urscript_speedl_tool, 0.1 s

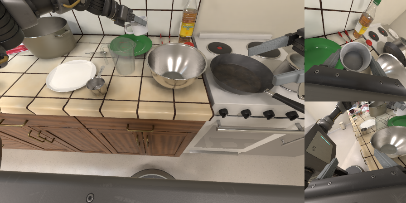R 250 169 229, -89 45 6, 13 13 98, 110. L -66 256 660, 72 53 46, 63 -21 -75, 81. Camera 445, 0 81 59, 100 0 0

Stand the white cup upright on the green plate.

speedl(in_tool([0.000, 0.000, 0.000, 0.00, 0.00, 0.00]), a=5) # right
rq_move(0) # right
speedl(in_tool([-0.063, -0.198, 0.049, 0.54, -0.23, 0.21]), a=5) # left
rq_move(89) # left
